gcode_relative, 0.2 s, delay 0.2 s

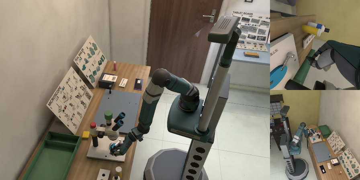R 411 416 102, 84 17 -52, -19 98 1, 3, tips 17 34 124, 17 59 125, 6 45 63. Base. Camera 42 1157 1321, 23 -71 -66, -94 -34 4

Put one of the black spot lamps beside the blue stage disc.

G91 G1 X13.5 Y2.3 Z-9.8 A-0.1 B0.1 C-0.7 S0.0
